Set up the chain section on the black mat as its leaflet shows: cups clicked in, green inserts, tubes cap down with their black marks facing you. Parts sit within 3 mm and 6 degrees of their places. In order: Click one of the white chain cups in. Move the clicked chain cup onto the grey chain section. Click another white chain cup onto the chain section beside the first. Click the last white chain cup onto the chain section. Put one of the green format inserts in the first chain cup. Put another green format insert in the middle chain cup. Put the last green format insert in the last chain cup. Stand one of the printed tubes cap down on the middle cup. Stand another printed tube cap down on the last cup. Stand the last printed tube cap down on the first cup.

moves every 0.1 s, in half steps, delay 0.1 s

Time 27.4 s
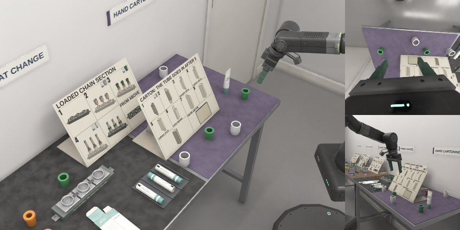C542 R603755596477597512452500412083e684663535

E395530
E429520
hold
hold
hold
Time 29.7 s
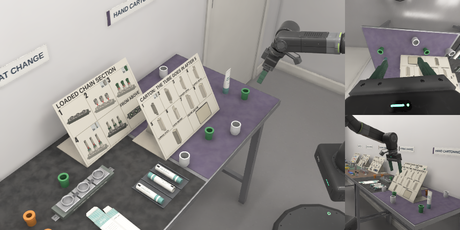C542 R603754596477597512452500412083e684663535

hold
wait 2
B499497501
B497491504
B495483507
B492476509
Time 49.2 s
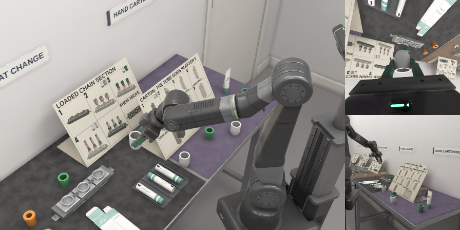C542 R475754501441580511482500402043e585662466

B509505500
B504502500
hold
hold
hold
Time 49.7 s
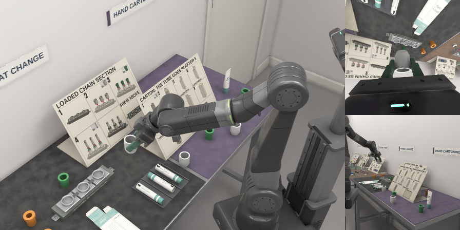C542 R471754496441580511482500402043e582662462

hold
R482510495500504500500
R461522491500508500500
R439538487500514500500
R422546482500518502500
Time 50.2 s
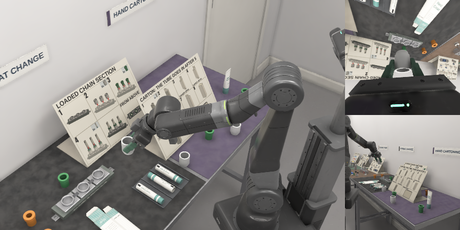C542 R467757496442580512479500402043e577663462

R414552479500520502500
R412552479500520500500
R412552479500520500500
R412552481500520502500
R414552483500520502500
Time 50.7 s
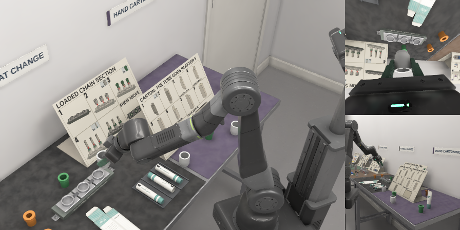C542 R447769491445581522463500407043e548668462

R416550482500520502500
R421550484502518502500
R425552484500518502500
R433552485500516502500
R441550485500512500500
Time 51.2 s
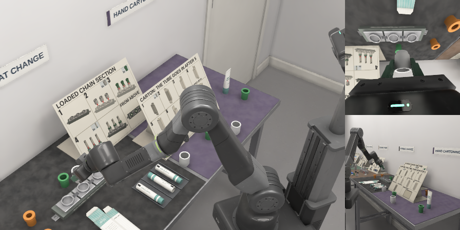C542 R422785486450580533445500416043e522682459

R455552487500508500500
R467554493
R480542498500502502500
R490524499
R498508498
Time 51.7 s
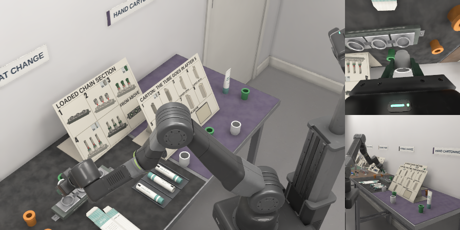C542 R410799484452580536439500420043e508694457

hold
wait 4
R504496500
hold
hold
hold
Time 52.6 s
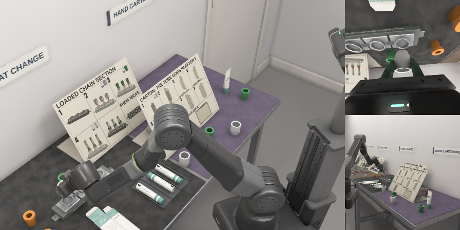C542 R409801484452580536439500420043e507695457

R504504498
R504510496
R505520492
R507524489
R507520491
R506512496
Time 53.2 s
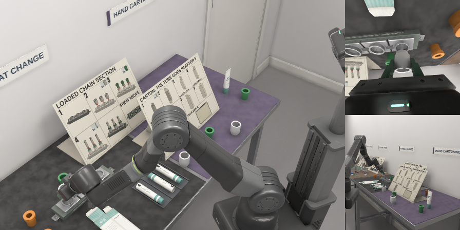C542 R410805482452580536439500421043e505697456

R504504498
hold
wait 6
R502500500
R502504500
R502508502
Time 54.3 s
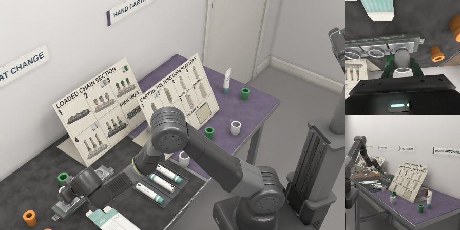C542 R411807482452580536439500420043e505697456

R502510500
R502510498
R502512498
R504508500
R504504500
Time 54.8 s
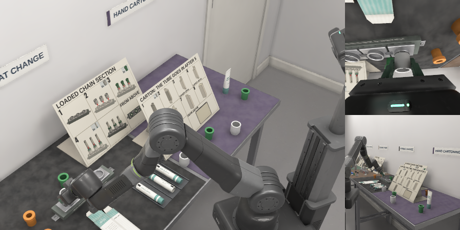C542 R410810482452580537439500421043e503699456

hold
hold
R504502500
R502504500
R502506500
R502510500
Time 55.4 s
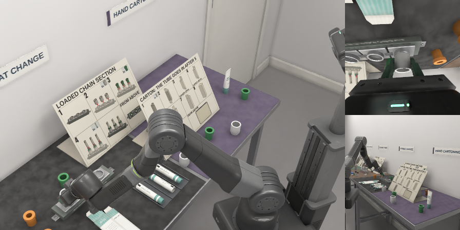C542 R410810482452580537439500421043e503699456

R500512502
R500514502
R500516502
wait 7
R500514502
R500510502
R502504500
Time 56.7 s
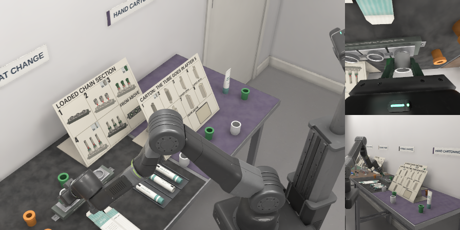C542 R410810482452580537439500420043e502700456

R504498500
R504496498
R504494500
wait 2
R506492498
R506490498
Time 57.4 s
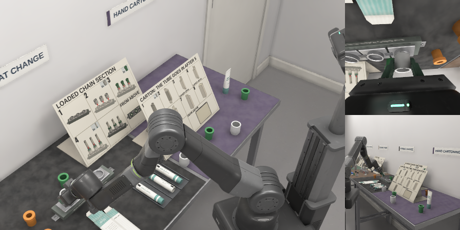C542 R410810482452580537439500420043e503699456

hold
hold
hold
hold
R504496500
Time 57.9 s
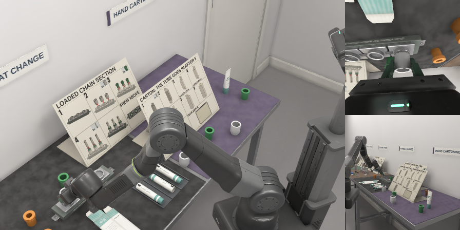C542 R410809482452580536439500421043e504698456

R504488500
R504480500
R504478500
R502482498
R502490500
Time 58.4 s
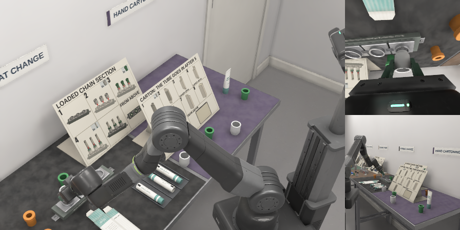C542 R411805482452580536439500421043e505697456

hold
R502498500
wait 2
R502500500
R502506500
R502510500
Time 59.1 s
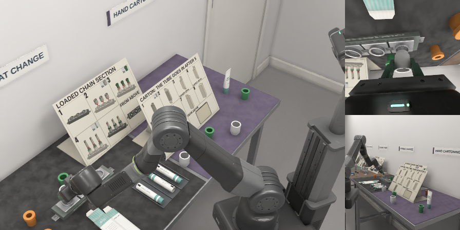C542 R411805482452580536439500421043e506696456

R502514500
R502512500
R502510498
R502508498
R504510498
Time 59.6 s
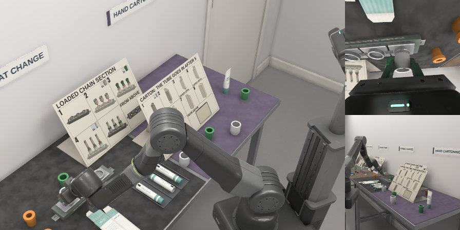C542 R410809482452580536439500420043e504698456

R504506500
R504504500
hold
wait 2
R504504500
R502506500
